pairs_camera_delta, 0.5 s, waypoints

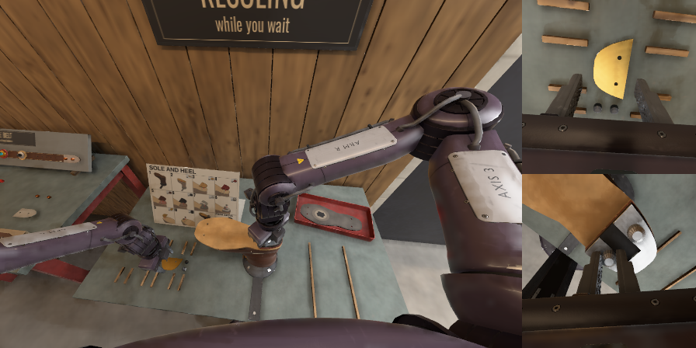R 22 200 536, 0 68 74, 74 -50 46, 16. L -382 348 698, 0 68 74, 9 -73 67, 62. Base. Camera 800, 0 -68 -74

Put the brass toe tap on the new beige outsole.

R: position x=+0 y=-1 z=-1 rotation rx=+0.0 ry=+0.0 rz=+0.2 grip=+18 | L: position x=+0 y=+0 z=+0 | base forward=+0 left=+0 turn_left=+0.0
